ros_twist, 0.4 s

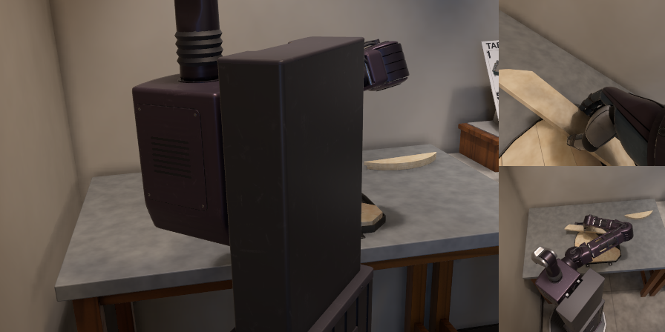R 261 -485 88, 6 17 -98, 54 -84 -12, 43, tips 11 12 105, 18 68 106, 3 69 106, -11 70 102, -23 64 92. Base. Camera -432 610 527, 53 -79 -32, -84 -54 -5

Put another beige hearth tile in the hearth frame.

twist: {linear: {x: -0.124, y: -0.066, z: 0.005}, angular: {x: 0.08, y: 0.10, z: -0.61}}
gripper: {position: 0.029}
thumb: {thumb_x: 0.000, thumb_y: 0.000, thumb_z: 0.000}
index: {index_x: 0.000, index_y: 0.000, index_z: 0.000}
middle: {middle_x: 0.000, middle_y: 0.000, middle_z: 0.000}
ring: {ring_x: 0.000, ring_y: 0.000, ring_z: 0.000}
little: {little_x: 0.000, little_y: 0.000, little_z: 0.000}
cmd_vel: {linear: {x: 0.000, y: 0.000}, angular: {z: 0.000}}
